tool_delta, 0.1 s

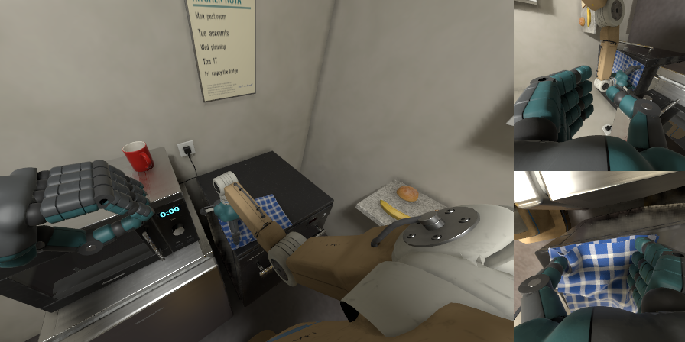R -112 706 470, 0 100 1, -34 -1 94, 126, tips 0 -78 181, 43 75 184, 14 75 184, -14 75 184, -43 75 184. L -236 265 207, 69 51 51, -38 86 -35, 26, tips 0 27 180, 43 -24 183, 14 -24 183, -14 -24 183, -43 -24 183. Head -31 39. Camera 734, 0 63 77, 100 0 0

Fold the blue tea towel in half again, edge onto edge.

R501501503499500499513t500493500i500507500m500507500r500504500l500504500 L500500500500500500501t500500500m500499500r500500500 E500500
